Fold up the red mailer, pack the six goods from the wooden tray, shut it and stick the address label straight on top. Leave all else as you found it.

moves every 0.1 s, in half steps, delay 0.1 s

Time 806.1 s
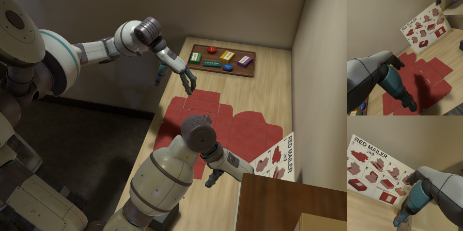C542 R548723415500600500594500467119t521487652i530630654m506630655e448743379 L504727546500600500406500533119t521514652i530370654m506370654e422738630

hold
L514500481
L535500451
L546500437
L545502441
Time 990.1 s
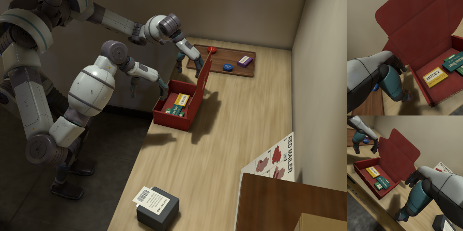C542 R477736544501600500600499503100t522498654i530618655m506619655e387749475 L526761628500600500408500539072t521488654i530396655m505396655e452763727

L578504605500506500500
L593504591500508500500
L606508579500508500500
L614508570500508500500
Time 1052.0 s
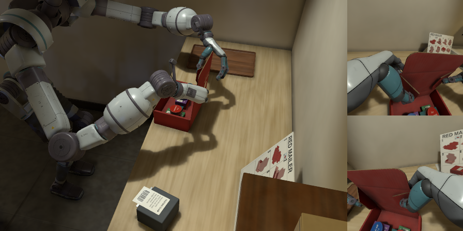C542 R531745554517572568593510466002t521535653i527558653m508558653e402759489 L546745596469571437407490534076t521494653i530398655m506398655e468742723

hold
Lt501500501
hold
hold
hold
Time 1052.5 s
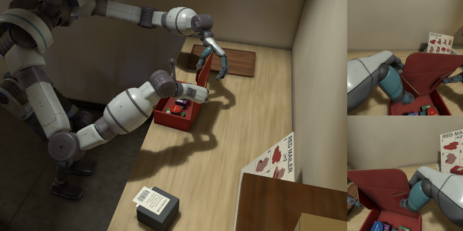C542 R531745554517572568593510466002t521535653i527558653m508558653e402759489 L547745596469571437407490534077t521496653i530398655m506398655e468742723

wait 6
Ri501487495
hold
Ri502486494 Lt501500500
hold
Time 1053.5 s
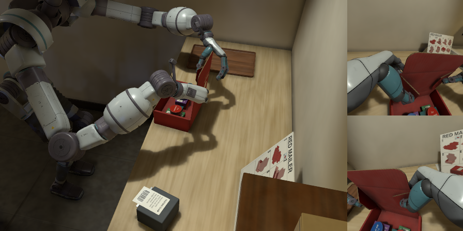C542 R531745554517572568593510466002t521535653i526557653m508558653e402759489 L546745596469571437407490534078t521496653i530398655m506398655e468742723

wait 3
L499500504
L499496520500500497500
L500492537498500496500
L502486549498500496500
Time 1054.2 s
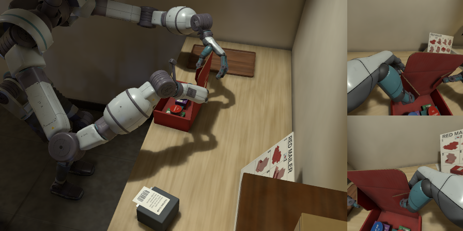C542 R531745554517571568593510466002t521535653i526557653m508558653e402759489 L546745598470572437407491534078t522496653i530398655m506398655e468742725

L507478556498502496500
L514466563e489478538
L519460567500500500500t499499500e493470536
L522456566t499498500
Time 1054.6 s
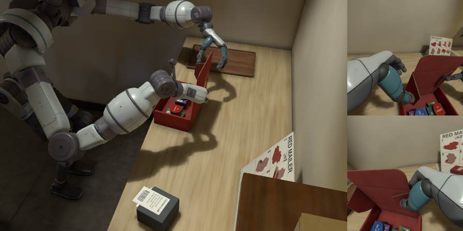C542 R531745554517571568593510466002t521535653i526557653m508558653e402759489 L549738613472572436406494535077t522496653i530398655m506398655e464738734

Rt500522494i502486494 L524456552503502500500t499497500
L535448512512504492500t500497500
L548440472520508486500t500497500
Rt499522493i499491496m499490494 L556434448528510482500t500497500
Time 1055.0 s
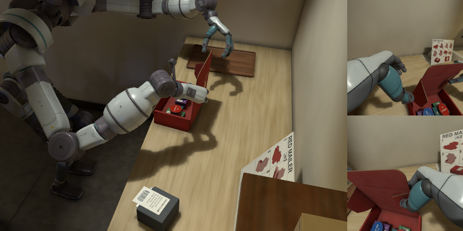C542 R531745554517572568593510466002t521534653i530556653m508557652e402759489 L556727617474578443407496537074t521493653i530398655m506398655e469730731

Rt499521494i499492497m499491495 L557434443531508482500t500497500
Rt499523493i499491496m499490494 L548436438533506481500t500496500
Ri499489495m498489493 L532446430533502483500e549422413
Ri499491496m502494497 L505460417533496486500t500496500e539428418
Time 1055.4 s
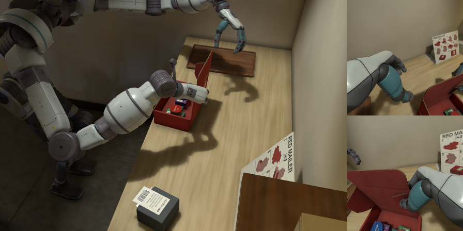C542 R531745554517572568593510466002t521534653i530556653m505557652e402759489 L566715605481591463409498541071t521489653i530398655m506398655e482714712

Ri499491496m502494496 L485476410532492491500e530440423
Ri500489495m500491494 L474492408529492491500e524454423
Ri499491496m500491494 L471506414524492494500e519468426
L472520423517496496500e511484441
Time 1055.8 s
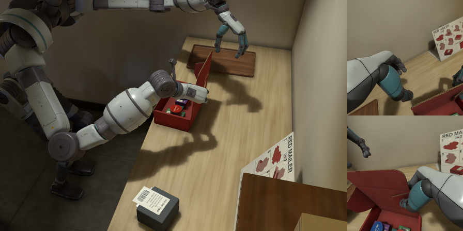C542 R531745554517572568593510466002t521534653i530556653m507557652e402759489 L562713587487597482407495536068t521487653i530398655m506398655e487704696

L471530430511498496500
Ri499492497m502495497 L470534434508500497500
L468528446507502495500
L461518474
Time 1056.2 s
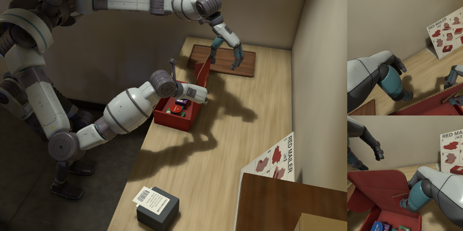C542 R531745554517572568593510466002t521535653i531557653m505558652e402759489 L556719574490599489407495535068t521487653i530398655m506398655e488705687

Rm502492496 L456506505
L455502519
Ri498492496m501491495 L453504518
Ri498493497m500489493 L454512516t500502500
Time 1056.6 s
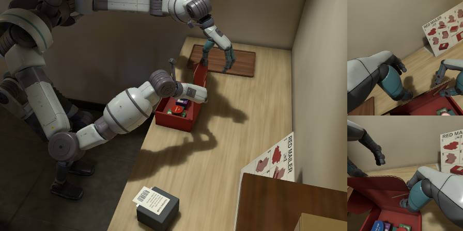C542 R531745554517572568593510466003t520534653i531556653m508559653e402759489 L548720576491599489406496535066t521485653i530398655m506398655e488707690

L457520516e494512532
L463530513t500504500e494514529
Rt504525493i499497499m502490495 L470540511t499506500
L477548509t499508500
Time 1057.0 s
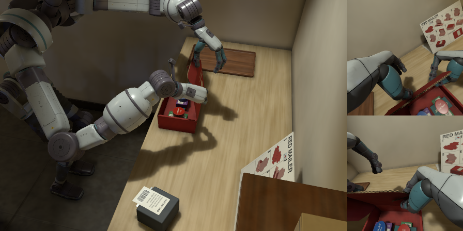C542 R531745554517572568594510466004t516531653i529552651m505560653e401759489 L538725579491599489406495535063t522482653i530398655m506398655e486711698

L485546505t498509500
Rt508527493m500485491 L492530503
Lt499509500
hold
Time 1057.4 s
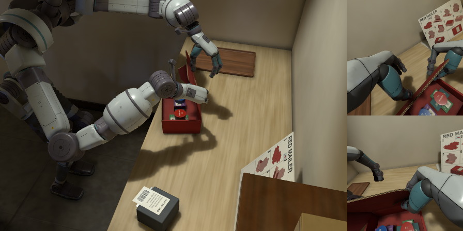C542 R531745554517572568594510466004t514531653i529551650m506562655e401759489 L536730580490599489407495535065t521483653i530398655m506398655e485714700

Rt511527493i500502501m501486492 Lt499509500
Lt499510500
Rt513528492m501486491 Lt499510499
Ri500499500m498483490 Lt500509499
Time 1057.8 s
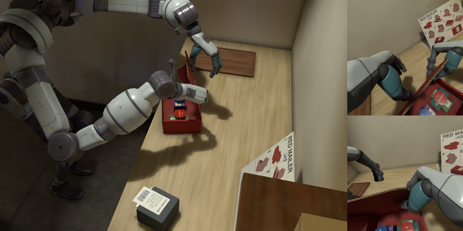C542 R531746554517572568594510467005t516532653i529553651m510562655e401759489 L536730580490599489407495535068t521486653i530398655m506398655e485714700

Lt500508499
Rt512526493m500484491 L501504498
Rt514527493i501500500m501485492 L516496487499494502500
Rt516526493i500493496m502487493 L535488475499490502500t500506500
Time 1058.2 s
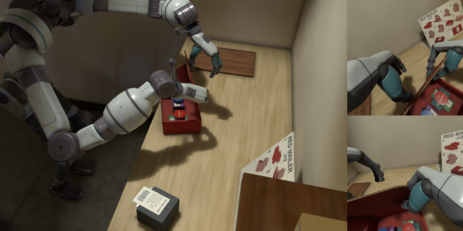C542 R531745554517571568594509467005t513532652i529552651m503562655e401759489 L537730579490599488406495534071t520489652i530398655m506398655e485714699

R502506489500500500500m504489494 L549480465497488500500
R503506481500496497500i498494497m503487493 L551478462497486500500t502502501e511476451
R502504476501494496500i496494497m501485491 L547476458496488499500t501496501e510474448
R504502477501494496500 L538478453496490499500t501494501
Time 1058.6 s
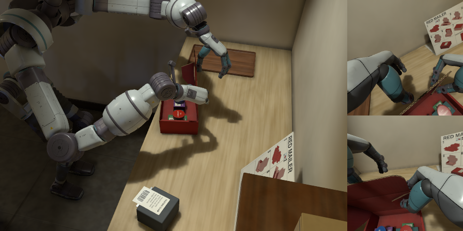C542 R531745552517571568595507469003t519534653i530555652m507561654e401759488 L546726573490598486404494526075t521493653i530398655m506398655e487711691

R504502477501494496500i500489495m500487493 L523480446496492499500t500494500
R502502476501494496500m502490495 L509482441494496500500t500496500
R502502476501492496500 L500484439494498500500
R503502479500492494500t508524493i502487494m498489493 L497484439494498500500
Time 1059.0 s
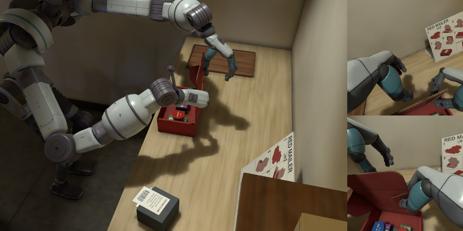C542 R532745546515570570597504476002t522534653i527556652m508557653e398759487 L550722560490598481403494522069t521487653i530398655m506398655e489707677

R503502484501496496500m499491494 L494484437493500499500e501486453
L494486439493500499500
Rt506524493i501486493m500493496 L497490461
L499498483
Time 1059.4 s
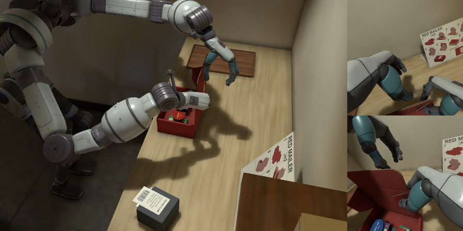C542 R532745544515569571597502478002t524533653i528555652m507556652e398759487 L549719548489597478403494522068t521487653i530398655m506398655e488705667

hold
R500500500t505524493m501495497
hold
hold
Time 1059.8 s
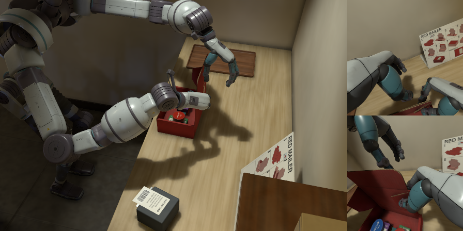C542 R532745544515569571597502478002t524533653i529556652m507556652e398759487 L549719548490597477403495522068t521487653i530398655m506398655e488705667

Rt504524493m500494496
R502502501t503519495i499489495m499495497
Rt502517496i500490495m499496498
Rt503518496i500489495
Rt503520495i501487494
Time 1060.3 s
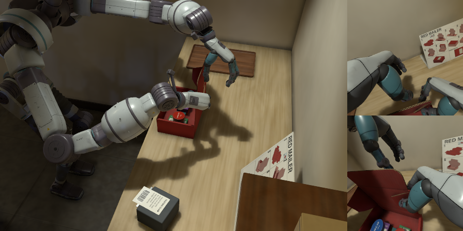C542 R532745544515569571597502478002t523533653i530556652m506556652e398759487 L549719548490597477403495522068t521487653i530398655m506398655e488705667

Rt502518496i497490496m500498499
R502504501t502522494i498487494m500496498 L496500499500502500500
R500508500t503524493i500484492 L481500494500506500500
R500512500i500485493 L470500492500508500500
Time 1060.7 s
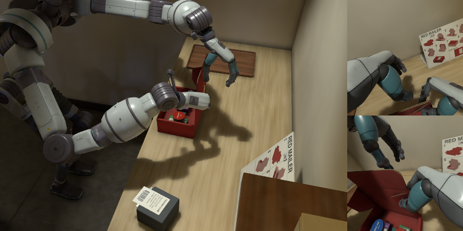C542 R532745545515569571597502478002t523533653i528555652m506556652e398759487 L548719548490597477403495523068t521487653i530398655m506398655e488705667

Rt502525493i498486493 L466500497
Rt501524493 L469502505
L471504509
L472508511
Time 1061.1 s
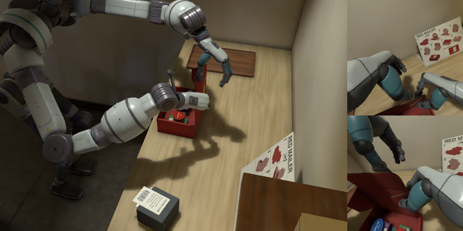C542 R532745545515569571597502478002t524532653i530554652m505556652e397759487 L541719547489597478404495526067t522485653i530398655m506398655e488707670

L474510512502502501500
L475512513t499503500
L478516516503500500500t498505500
Rt501526493 L484518515503500500500t497508500e500502521
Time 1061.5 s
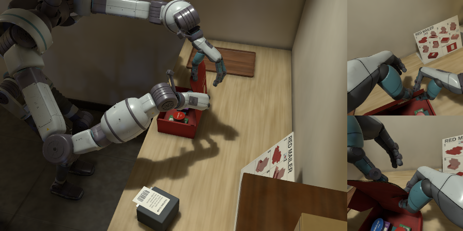C542 R531746545515569571598502478003t523531653i529553651m505556652e397759487 L535720550489597478404495526063t524481653i530398655m506398655e488709674

L492512509t496509500e501498511
Lt496510499
Ri499490495 Lt495511499
Lt495512499
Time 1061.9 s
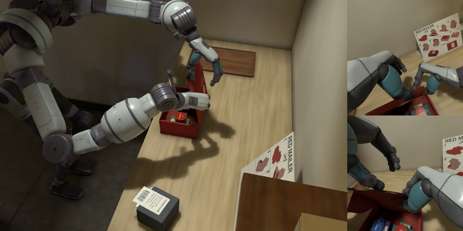C542 R532746545515569571598501478003t521530654i529551651m505557652e397759487 L533721552489597479404495526063t523481653i530398655m506398655e488709675

R505506497 Lt495512500
R508510497 Lt495512500
R511512496 L497504497500500500500t496512500
R512510495 L488500492499496502500
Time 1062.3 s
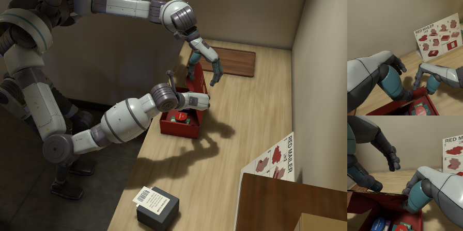C542 R532746545515569571598501478004t521529654i529550650m505557652e397759487 L533721552489597479404495526067t520485653i530398655m506398655e488709675

R515510495i499492496 L481500489499494502500
R515508495 L477508493499496502500t500512500
R514506496 L476518500500498500500
Rt504529492i499495497m502493496 L479522509t501511500
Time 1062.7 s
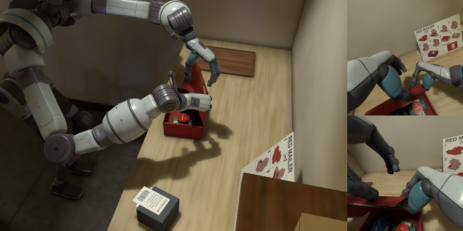C542 R534747544515569571598501478005t520529654i529549650m505558653e399759488 L529722551490597478403495522068t519487653i530398655m506398655e488711675

L485524511t501510500
L488526514503500500500
Rt505529492i498498499m501491495 L492524512t500506499
L496514507t499504499
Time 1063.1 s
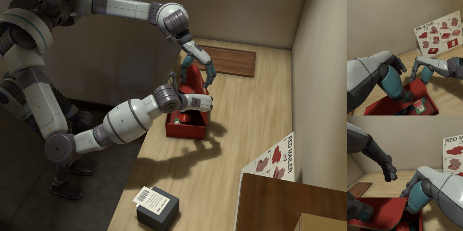C542 R534747544515569570597501478004t519529654i530548649m507559653e399759488 L526726553490597479403495522074t522492653i530398655m506398655e488713678

Lt499502499
Ri500494497m499490495 L500504500t498501500
Lt498500500
L499508502500498500500t497499500
R500502500t507529492 L495520503500490500500t497498500
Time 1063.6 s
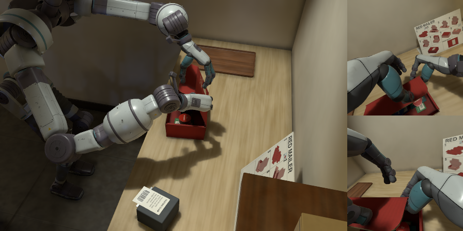C542 R534747544515569571597501478004t519530653i528550650m507559654e399759488 L526726554490597479403494521072t523490653i530398655m506398655e488714678

R498502499 L490528505501484498500t497498500
R496502499 L489532506504486498500t497498500
R496500499 L491530511504492498500t498497500e499506507
R496500499 L494532516504496498500e500502513
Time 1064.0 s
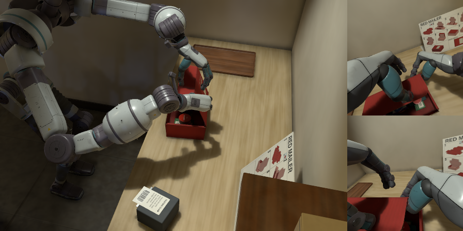C542 R534747544516569571597500478004t519530653i528550650m507559654e398760488 L524732556492598480401494512070t522488653i530398655m506398655e487716679

L499530520507500498500e498506514
R498500499 L503526521507500498500t497498501e498508514
L504526522507500498500e498506517
L506526524t497497500
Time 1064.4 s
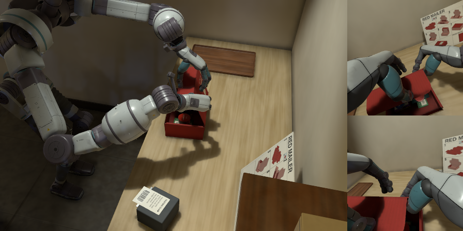C542 R533747544516569571598500478004t519530653i528550650m507559654e397760487 L523736560492598484401494511070t522488654i530398655m506398655e487717682

L507524525504502498500
L508524528504502498500
L507520522504500498500t497497500
L505514512
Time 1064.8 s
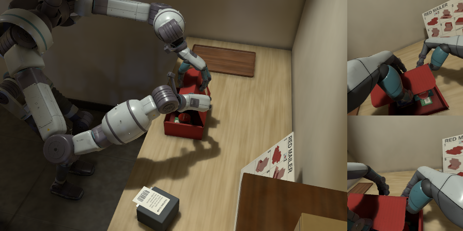C542 R533747544516568571598500478004t520530653i528550650m507558653e397760487 L524739565492599486401494512069t522487653i530398655m506398655e487718685

hold
R501500498497500503500
hold
Lt496498499
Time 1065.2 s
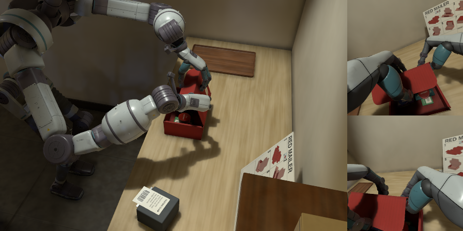C542 R533747544516569571598500478004t520530653i528550650m507558653e397760487 L524740565493599487401494511068t522486653i530398655m506397655e486718686

hold
Rt504518496i501496498m500494496 Lm500501499
Rt501503500i500499500m500499500
Rt500499500i500501500m500501500
hold
Rt501500499m500502500 Lt497498500
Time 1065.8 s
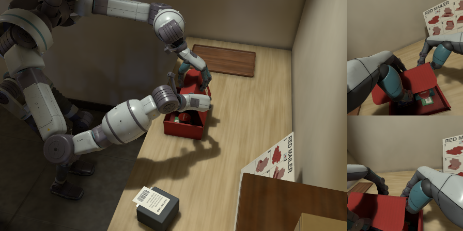C542 R533747544515569571598501478007t519528654i528551650m507558653e398760487 L524740565493599487401494511068t521486653i530398655m506398654e486718686

Rt501499500i500501501
Rt501497499i499504501m500504500 Lt498498500
Rt502497500i499515504m500512501
Rt503496500i500522503m500514501 Lm500501501
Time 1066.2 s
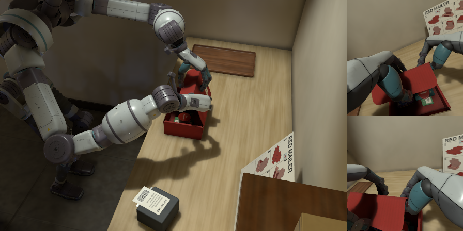C542 R533747544515569571598501478012t519525653i528554651m507561653e398760487 L524740565493599487401494511068t520486653i530398655m506398654e486718686

Rt503495500i501525503m499519501 Lt499498501
Rt504491500i502521501m499519501
Rt504488500i502517501m499517501
Rt504485499i501516500m500515500 Lt500498500
